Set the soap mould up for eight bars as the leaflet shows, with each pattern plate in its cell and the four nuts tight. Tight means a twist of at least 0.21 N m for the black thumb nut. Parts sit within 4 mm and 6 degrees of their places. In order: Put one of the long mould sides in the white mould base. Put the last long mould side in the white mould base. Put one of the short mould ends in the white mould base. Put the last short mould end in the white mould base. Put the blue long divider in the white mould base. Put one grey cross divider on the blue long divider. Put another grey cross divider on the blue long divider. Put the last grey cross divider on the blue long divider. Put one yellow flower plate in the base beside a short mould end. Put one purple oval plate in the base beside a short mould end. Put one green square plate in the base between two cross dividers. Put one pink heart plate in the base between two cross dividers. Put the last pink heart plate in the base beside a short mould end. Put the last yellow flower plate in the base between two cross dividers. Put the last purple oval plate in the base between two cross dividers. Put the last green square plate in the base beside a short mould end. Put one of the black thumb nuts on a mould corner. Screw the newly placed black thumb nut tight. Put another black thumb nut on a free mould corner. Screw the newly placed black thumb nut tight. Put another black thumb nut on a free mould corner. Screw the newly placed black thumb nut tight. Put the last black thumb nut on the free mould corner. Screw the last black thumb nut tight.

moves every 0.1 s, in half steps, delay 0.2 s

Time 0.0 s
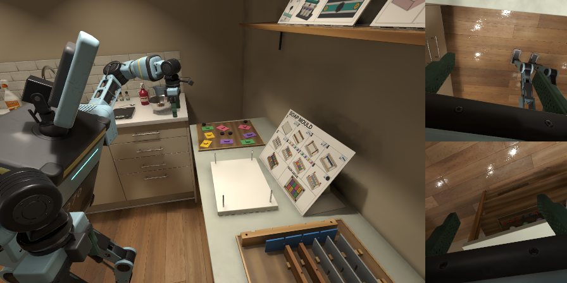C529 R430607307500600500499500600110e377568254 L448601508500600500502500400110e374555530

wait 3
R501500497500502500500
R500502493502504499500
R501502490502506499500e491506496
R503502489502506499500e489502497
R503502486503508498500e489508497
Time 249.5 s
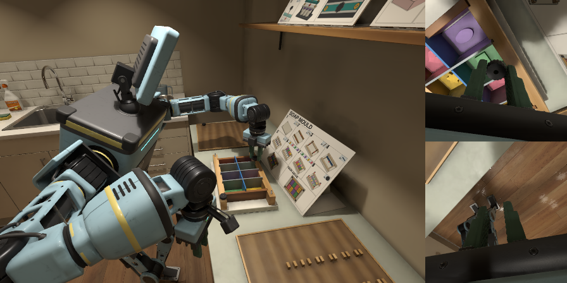C529 R485621333500600500462500407022e420577294 L542639449500600501586501449026e500593513

L522500380499416498500
L522502388499420498500
L518504404501430497500
L517506424501444497500
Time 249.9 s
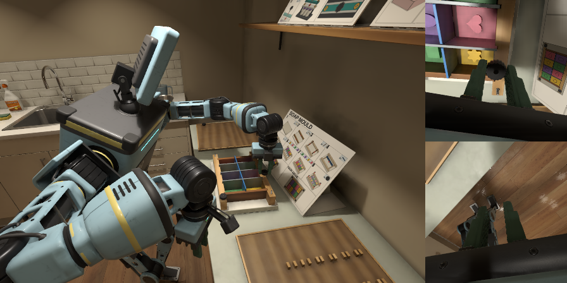C529 R485621333500600500462500407022e420577294 L546639423499600501600501509026e501593484

L512516450499464498500
L507524477500482500500
L504518495
hold
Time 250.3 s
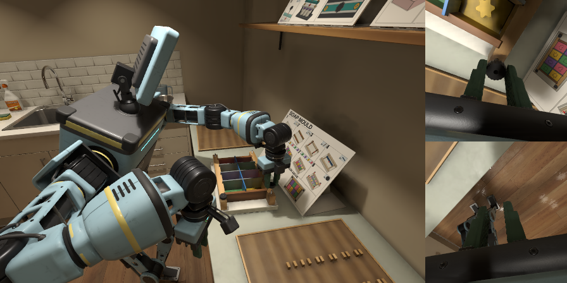C529 R485621333500600500462500407022e420577294 L548643411500600501593500538026e496594467

L501500502499500498500
hold
hold
hold
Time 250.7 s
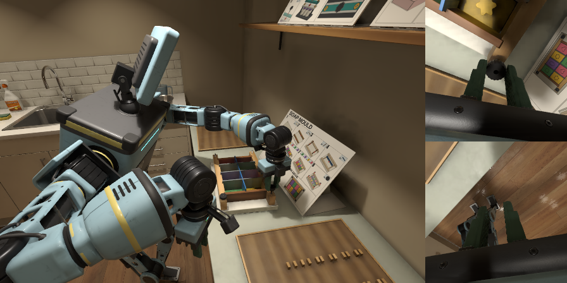C529 R485621333500600500462500407022e420577294 L549643411501600501592499538026e496594467

L502504499
L502508499
L502510499
L501510502
L500512500
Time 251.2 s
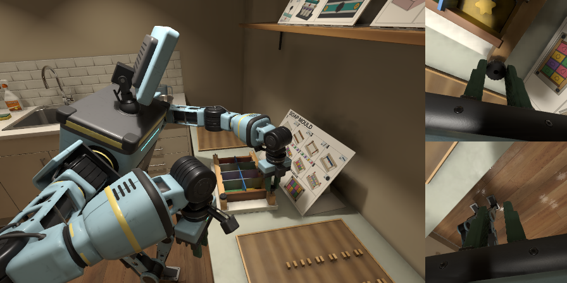C529 R485621333500600500462500407022e420577294 L549645411500600501592499538026e496595467

L500512500
L500510500
L500510500
hold
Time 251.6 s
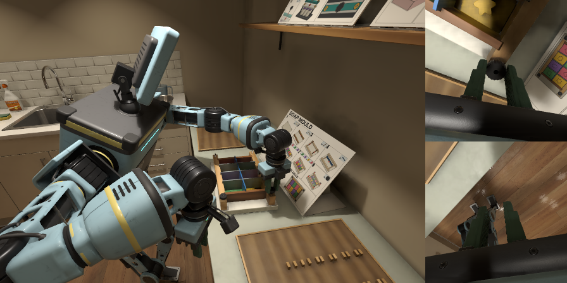C529 R485621333500600500462500407022e420577294 L549647411500600501592499538026e496596467

hold
hold
L500502500500508500500
L500502500500548500500
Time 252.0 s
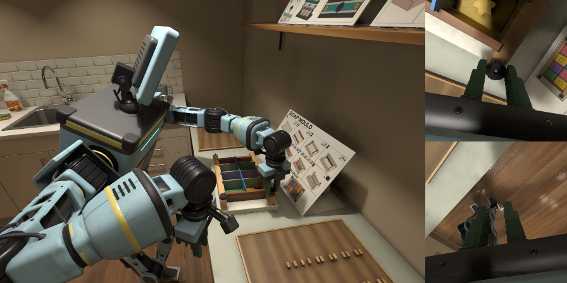C529 R485621333500600500462500407022e420577294 L549648411501600501593499538026e496597467

L500502500500594500500e500494500
L500502500500614500500
L500502500500616500500
L500502500500618500500
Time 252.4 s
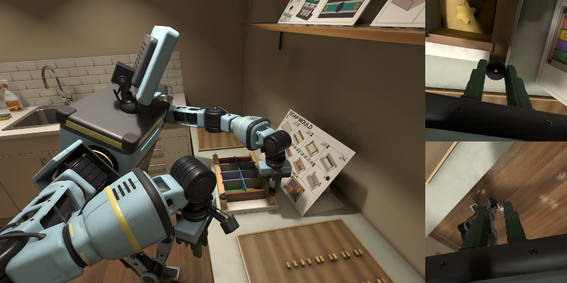C529 R485621333500600500462500407022e420577294 L549648411501600501598500481026e496596467

L500502500500618500500
L500502500500618500500e500496500
L500502500500616500500
L500502500500616500500
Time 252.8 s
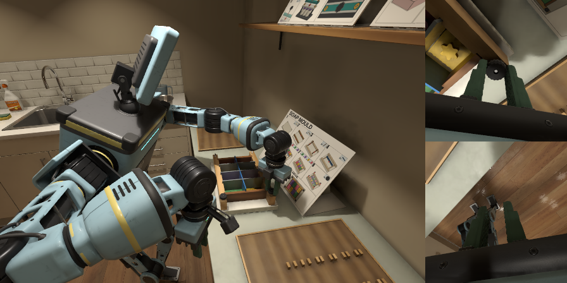C529 R485621333500600500462500407022e420577294 L549648411501600501537501407026e496596467

L500502500500618500500
L500502500500618500500
L500502500500616500500e501496502
L498502501500616500500
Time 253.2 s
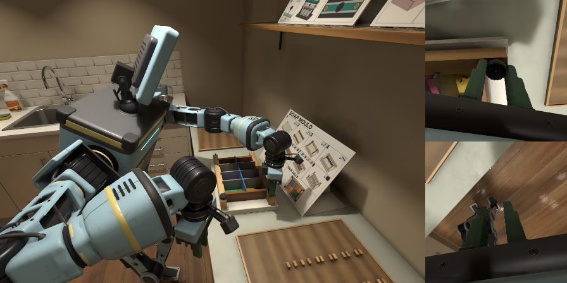C529 R485621333500600500462500407022e420577294 L549648411501600501451501413026e496596467

L498502501500616500500
L498502501500616500500
L500502500500618500500
L500502500501618502500e495496496
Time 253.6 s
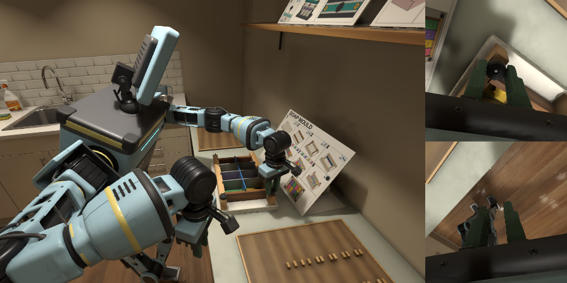C529 R485621333500600500462500407022e420577294 L549648411501600501401501483026e496596467

L500502500500616500500
L501502502500616500500
L501502502500616500500
L501502502500618500500
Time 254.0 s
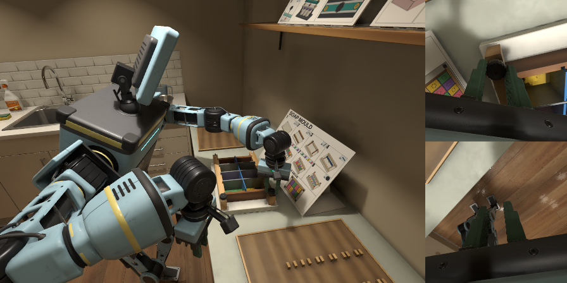C529 R485621333500600500462500407022e420577294 L549648411501600501418500557026e496596467

L501502502500616500500e500496500
L500502500500616500500
L500502500500616500500
L500502500500618500500
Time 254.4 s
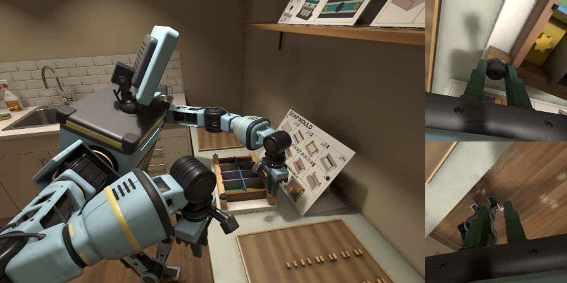C529 R485621333500600500462500407022e420577294 L549648411500600501504499600026e496596467

L500502500500610500500
L500502500500568500500
L500502500500524500500
hold
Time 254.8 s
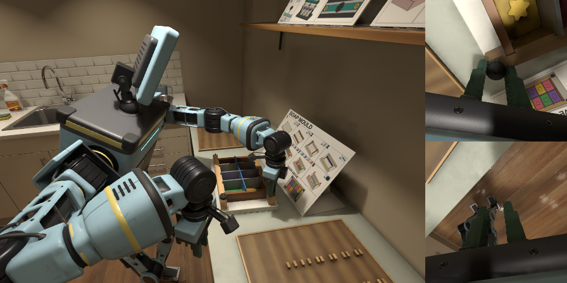C529 R485621333500600500462500407022e420577294 L549648411500600501562499578026e496596467

hold
L502504499500450500514e498494501
L502506499500400500509
L502506499500382500500
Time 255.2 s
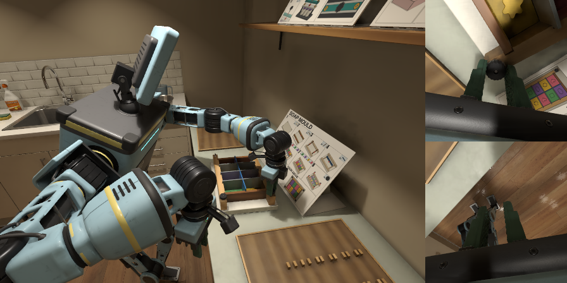C529 R485621333500600500462500407022e420577294 L549648411500600501541499591036e496596467

L500500500500382500500
L500498500502382499500
L500500500502382499500e499496498
L499500498500384500500
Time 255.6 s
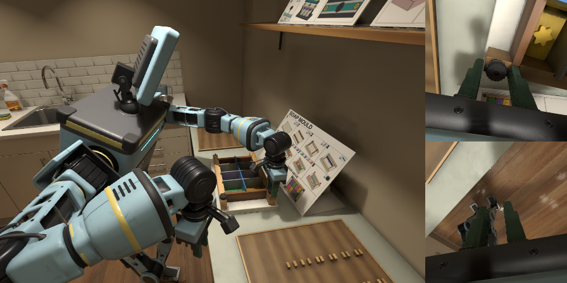C529 R485621333500600500462500407022e420577294 L549649411501600501464499593035e496597467

L500498500500382500500
L500500500500382500500
L500502500500384500500e500498500
L500500500500382500500
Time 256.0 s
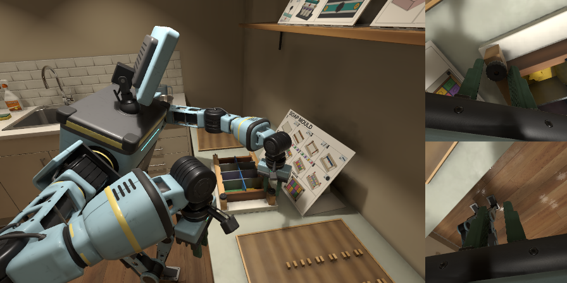C529 R485621333500600500462500407022e420577294 L549649411501600501405500531035e496597466

L501498502500382500500
L498500501500384500500
L500502500500384500500e500498500
L500500500500386500500
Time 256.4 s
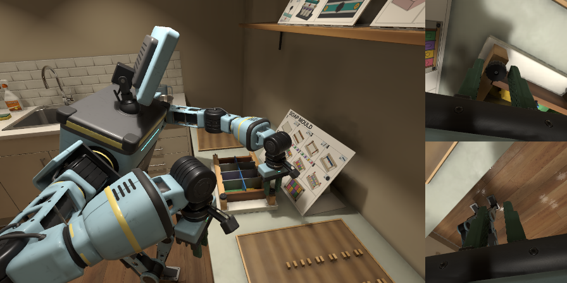C529 R485621333500600500462500407022e420577294 L549649411501600501423501437035e496597467

L500498500500388500500
L500502500500388500500
L500502500500388500500
L500500500500388500500e498496501
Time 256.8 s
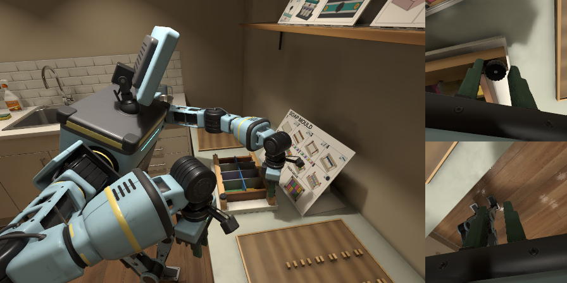C529 R485621333500600500462500407022e420577294 L549649411501600501487501401035e496597466

L500498500500388500500
L500498500500388500500
L500502500500390500500
L500500500500388500500e500498504
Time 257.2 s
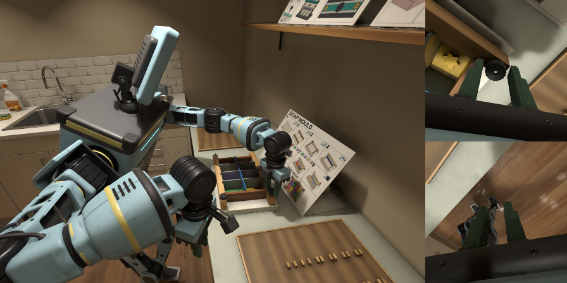C529 R485621333500600500462500407022e420577294 L549649411500600501566501425035e496597466

L500500500500388500500
L500500500500388500500
L500500500500390500500
L500500500500410500500
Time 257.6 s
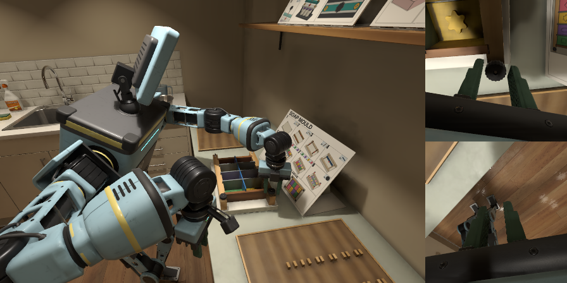C529 R485621333500600500462500407022e420577294 L549649411500600501600500500035e496597467

L500500500502454499500
hold
L500500500500500500500
hold
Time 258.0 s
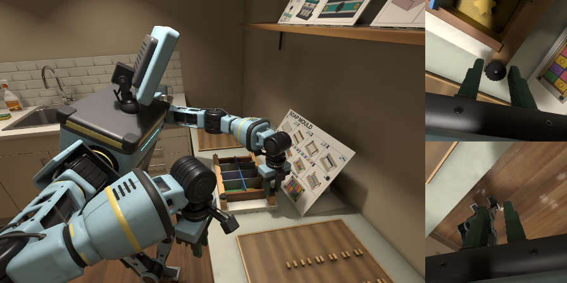C529 R485621333500600500462500407022e420577294 L549649411501600501592499540035e496597466

L500500500500522500464e499492503
L498498501500568500500
L498498501498604501500
L498498501498614501500
L498498501498612501500
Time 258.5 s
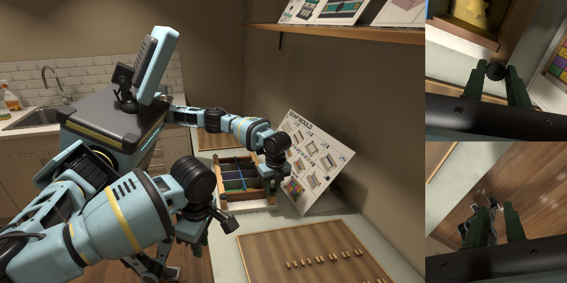C529 R485621333500600500462500407022e420577294 L549649411501600501600499507027e496597467

L498498501500612500500e502494499
L498498501500612500500
L498498501500612500500
L498498501500612500500
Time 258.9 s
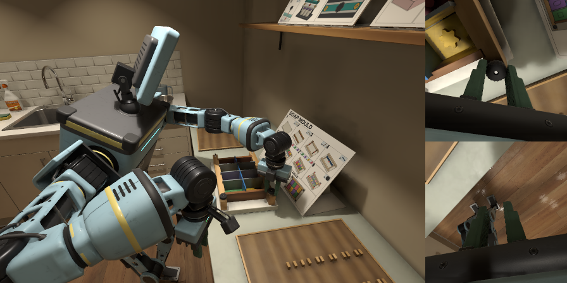C529 R485621333500600500462500407022e420577294 L549649411500600501571500429027e496596467

L498498501500612500500
L498496501500612500500e501494497
L498496501500612500500
L498496501500616500500
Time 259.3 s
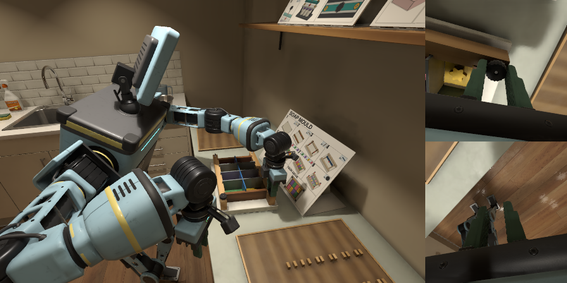C529 R485621333500600500462500407022e420577294 L549649411500600501493501400027e496596467

L498496501501618502500
L498496501501616502500
L498496501500616500500e503492501
L498496501500618500500
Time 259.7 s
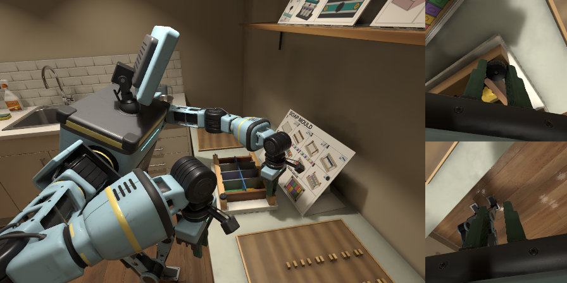C529 R485621333500600500462500407022e420577294 L549649411500600502413501451027e496597467

L498496501500618500500
L498496501500618500500
L498496501500618500500
L498496501500618500500e502494499
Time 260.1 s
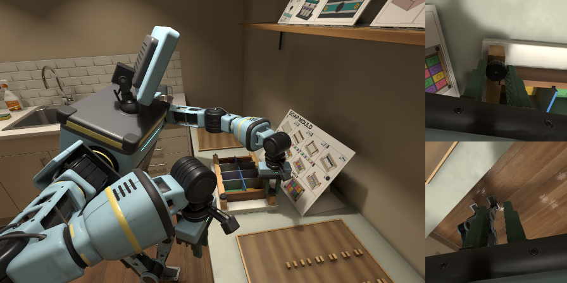C529 R485621333500600500462500407022e420577294 L549649411501600501407500537027e497597467

L498496501500618500500
L498496501500616500500
L498496501500614500500
L498496501500614500500
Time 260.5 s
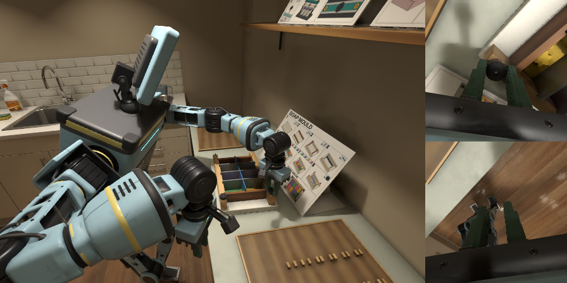C529 R485621333500600500462500407022e420577294 L549649411501600501460500592027e497596468

L498496501500612500500e502492499
L498496501500608500500
L498496501500574500500
L498496501500530500500
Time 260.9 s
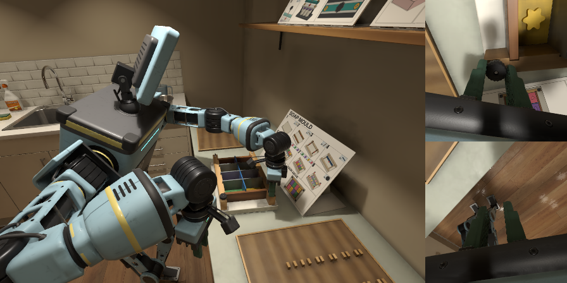C529 R485621333500600500462500407022e420577294 L549649411501600501543499590027e497596468

hold
hold
L498494501501450502515
L498492501501400502509
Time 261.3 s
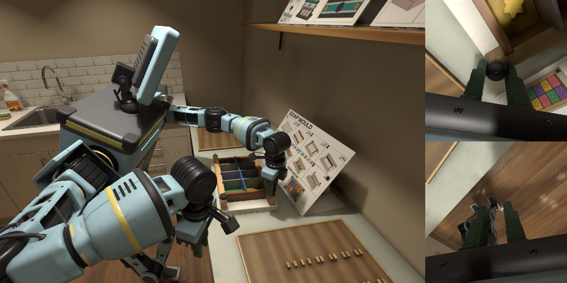C529 R485621333500600500462500407022e420577294 L549649411501600500563499578027e497596468

L497492499501384502500e497494499
L498500501501386502500e500494500
L500500500500388500500
L500500500500390500500
